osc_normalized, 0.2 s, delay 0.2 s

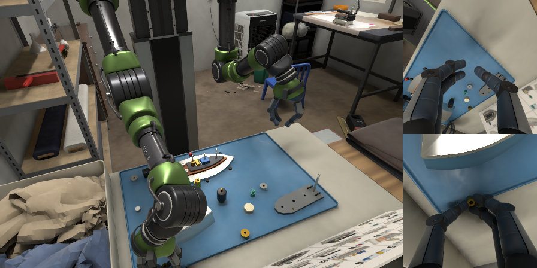R 675 -228 827, 1 4 -100, 29 96 4, 1, tips 0 -9 145, 12 13 148, -12 5 145. L 428 261 961, 0 0 -100, 80 59 0, 15, tips 0 17 146, 12 -15 146, -12 -15 147. Base. Camera 975 -220 1419, -76 27 -59, 36 93 -4

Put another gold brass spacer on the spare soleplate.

[-0.053, 0.054, 0.159, 0.000, 0.002, 0.127, 1.00, 0.000, -0.014, 0.006, 0.000, 0.012, 0.003, 0.000, 0.000, 0.000, 0.000, 0.000, 0.000, 0.000, 0.000, 0.000, 0.77, 0.000, 0.000, 0.000, 0.000, 0.000, 0.000, 0.000, 0.000, 0.000, 0.000, 0.000, 0.000]
